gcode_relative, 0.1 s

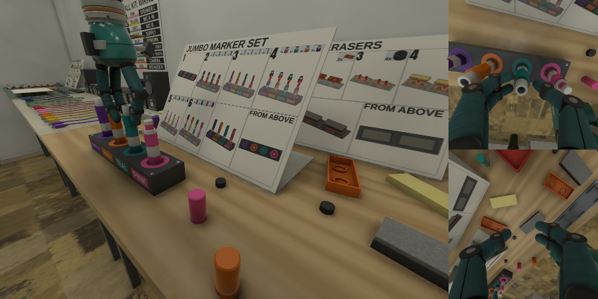R 504 -74 242, 0 0 -100, -76 -65 0, 39, tips 0 -29 145, 12 28 146, -12 28 146. L 324 429 119, 0 0 -100, 10 -100 0, 31, tips 0 25 145, 12 -24 146, -12 -24 147. Base. Head 40 25. Camera 174 59 206, 70 58 -42, 64 -77 0

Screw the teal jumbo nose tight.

T1 G91 G1 X0.0 Y0.0 Z0.0 A0.0 B0.0 C0.0 S39.4
T2 G91 G1 X0.0 Y0.0 Z0.0 A-0.1 B0.1 C11.9 S31.5
